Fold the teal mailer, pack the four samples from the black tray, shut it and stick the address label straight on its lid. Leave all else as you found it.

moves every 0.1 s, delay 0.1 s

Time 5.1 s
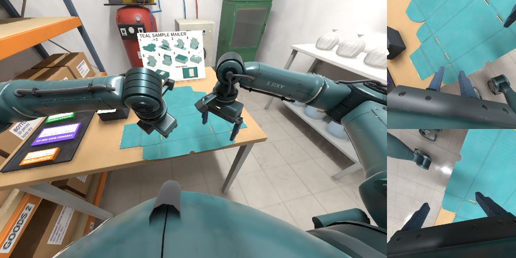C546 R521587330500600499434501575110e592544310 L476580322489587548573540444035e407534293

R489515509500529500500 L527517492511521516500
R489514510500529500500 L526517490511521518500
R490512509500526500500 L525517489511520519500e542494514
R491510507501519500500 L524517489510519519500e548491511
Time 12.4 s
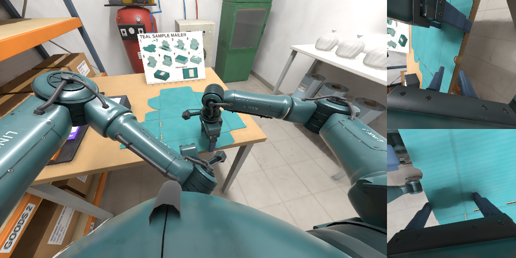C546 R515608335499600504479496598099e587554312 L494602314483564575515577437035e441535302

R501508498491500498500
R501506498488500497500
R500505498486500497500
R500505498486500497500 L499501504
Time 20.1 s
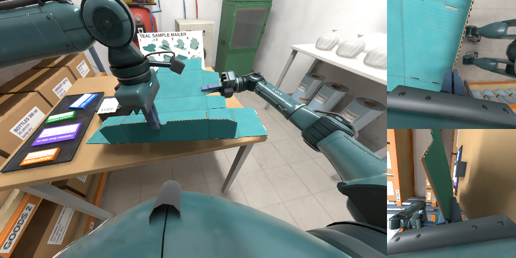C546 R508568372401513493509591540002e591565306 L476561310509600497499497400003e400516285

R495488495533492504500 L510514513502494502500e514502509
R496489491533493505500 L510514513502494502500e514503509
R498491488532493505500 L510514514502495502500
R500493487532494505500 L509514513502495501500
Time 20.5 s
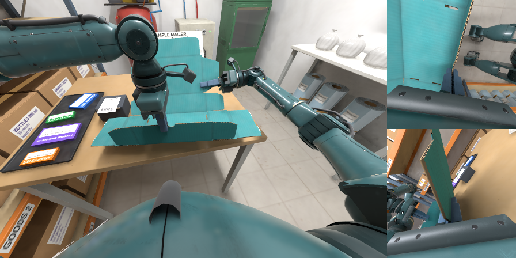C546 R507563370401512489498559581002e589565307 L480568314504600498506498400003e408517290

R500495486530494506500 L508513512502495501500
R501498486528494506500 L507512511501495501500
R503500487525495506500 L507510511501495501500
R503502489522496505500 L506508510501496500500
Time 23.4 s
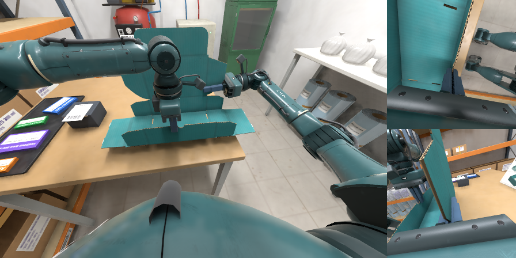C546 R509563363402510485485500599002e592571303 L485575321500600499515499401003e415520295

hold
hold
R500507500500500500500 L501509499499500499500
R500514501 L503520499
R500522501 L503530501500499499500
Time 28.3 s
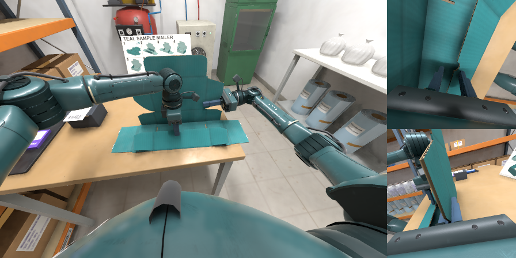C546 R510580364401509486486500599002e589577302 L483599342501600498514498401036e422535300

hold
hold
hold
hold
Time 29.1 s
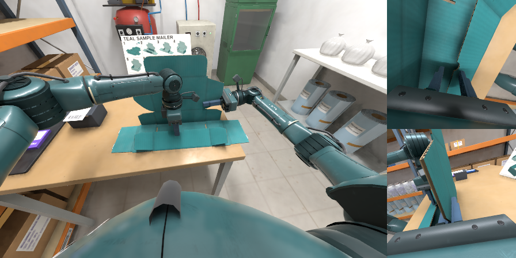C546 R510580364401509486486500599002e589577301 L483599342501600498515498401036e422535300

hold
hold
hold
hold
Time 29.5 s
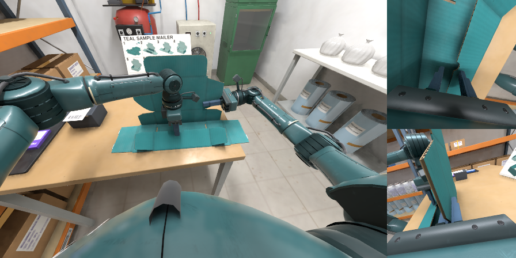C546 R510580364401509486486500599002e589577301 L483600342501600498515498401036e422535300

hold
hold
L500516501
hold
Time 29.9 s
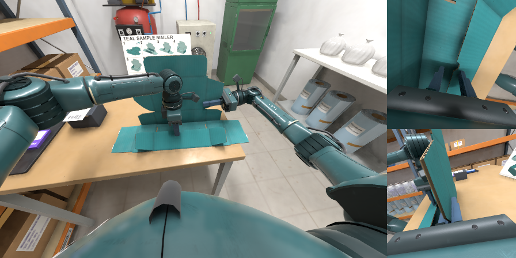C546 R510580364401509486486500599002e589577301 L483600342501600499515498401036e422536300

hold
hold
L500515501
Le501501500
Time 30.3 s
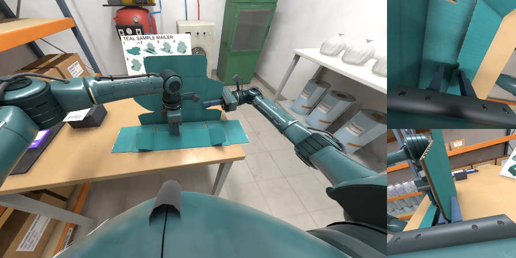C546 R510580364401509486486500599002e589577301 L483600342501600499515499401035e422536300

hold
hold
hold
hold
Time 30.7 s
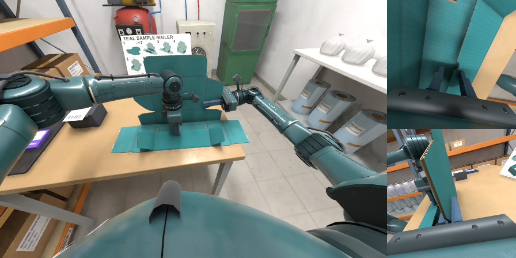C546 R510580364401509486486500599002e589577301 L483600342501600499515499401035e422535300

hold
hold
hold
hold
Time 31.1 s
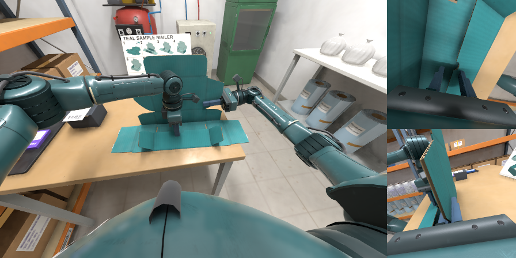C546 R510580364401509486486500599002e589577301 L483601342501600499515499401035e422535300

hold
hold
hold
hold
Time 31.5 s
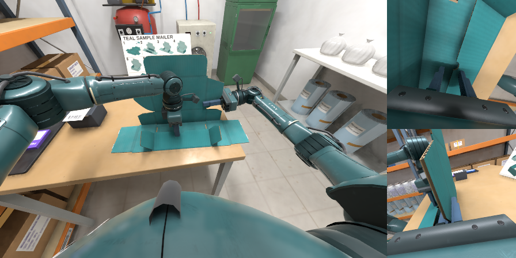C546 R510580364401509486486500599002e589577301 L483601342501600500515499401035e422535300

hold
hold
hold
hold
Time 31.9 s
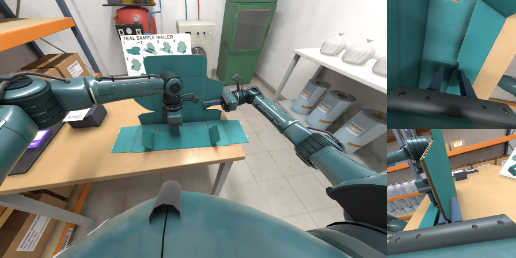C546 R510580364401509486486500599002e589577301 L483601342500600500515500401035e422535300

hold
hold
hold
hold
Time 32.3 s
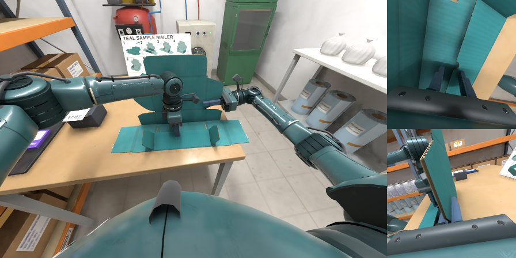C546 R510580364401509486486500599002e589577301 L483601342500600500515500401035e422535300

hold
L499496500500502501500
R499504500 L498484501500503501500
L497475503501503500500
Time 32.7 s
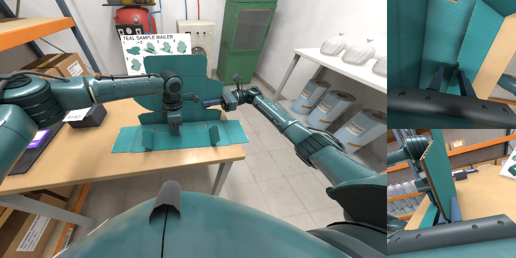C546 R510580364401509486486500599002e589577301 L482598342500600499513499401035e422534299

L496471503
L493474498500494497500
L490477492500485494500
L488479490499479492500e473491489
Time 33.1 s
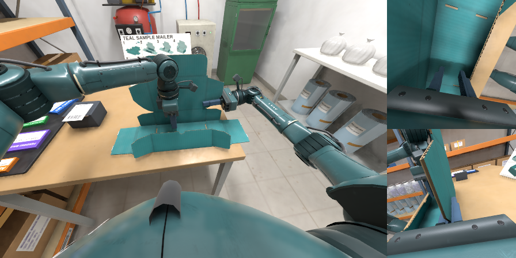C546 R510580364401508486486500599002e588577301 L479587341504600500521499402035e417529297

L488480492499477492466e474491488
L482489494497473490500e469498485
L474499497496469489500e465506482
L468504498494467487500e462509478
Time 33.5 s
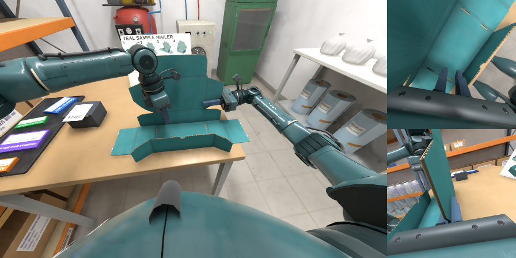C546 R510580364401508486486500599002e588577301 L472582339518598502556491418011e404528291

L467503497493467487500
L468504497491467487500
L469504499490468487500
L468504500489468487500
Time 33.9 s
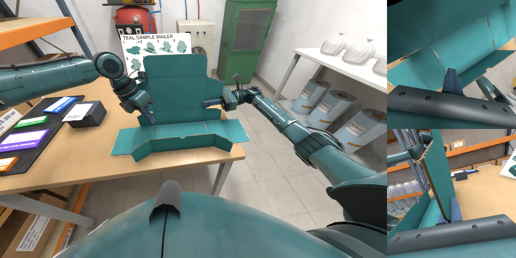C546 R510580364401509486486500599002e588576301 L460583338533594503582473450000e392531283

L468503499487469487500
L467502498485469486500e478506474
L467502500486472486500e481507476
L466506512490483485500e490512487
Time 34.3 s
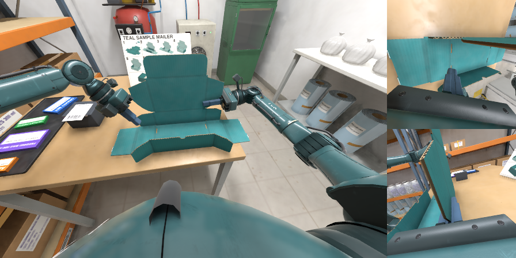C546 R510580364401508486486500599002e588577301 L445584337552586505586448502000e380536269

L467512527496494484500
L470516536499500484500
L475517537500501485500
L488516538500501489500
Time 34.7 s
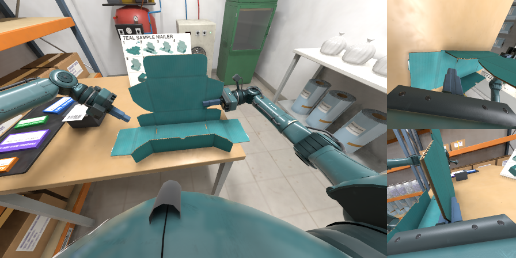C546 R510580364401508486486500599002e588577301 L432590350570572504571430508000e384545274

L500516539500501494500
L519514531500501497500
L536511520
L534507505503499501500e501501499
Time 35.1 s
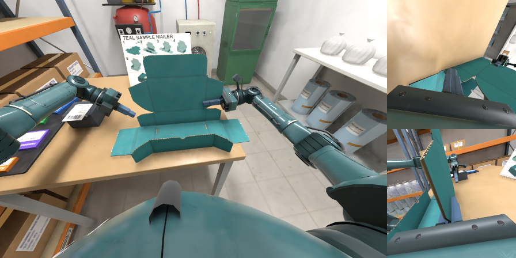C546 R510580364401508486486500599002e588577301 L437595363575566503566425508000e398550286

L518503490507497503500
L503500480511495504500
L502500476512494506500
L508500475514493510500
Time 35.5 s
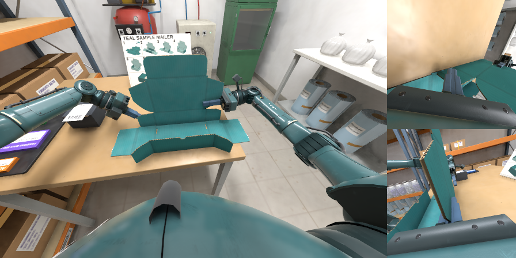C546 R510580364401509485485500599002e588577301 L442596356570569517570429503000e386549275

L514499475516492515500
L523499477516492519500
Re500502499 L532499482514492522500e500465503
L538500490511493523500e517465524
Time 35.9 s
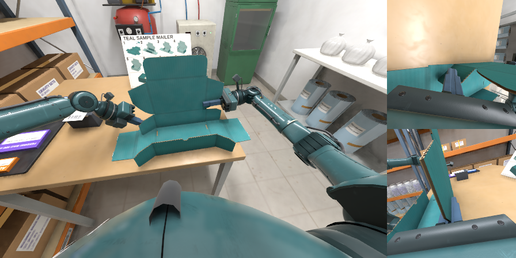C546 R510580364402509485485500599002e588576302 L449596348551578538584446498000e378543267

L540500499508493523500
L538501511505493522500
L535501520503494520500
L524500522501496513500
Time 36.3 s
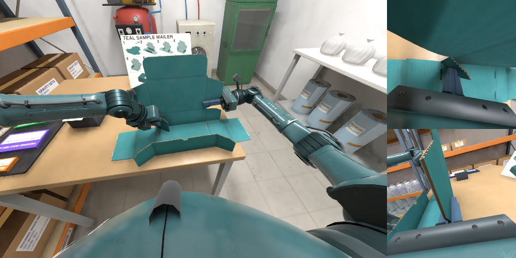C546 R510580364402508485485500599002e588576302 L465596349520584550597475503000e390531280

L513497516500498506500
L496487499500501499500
L485476482500502493500e473488478
L478468477500503489500
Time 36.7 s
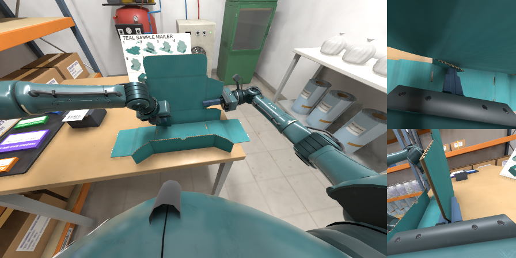C546 R510580364401508486486500599002e588577301 L467591350516585551598479504000e395528285

L480469478497503490500
L487481471490501499500
L495494460483499510500
L498500453480499516500
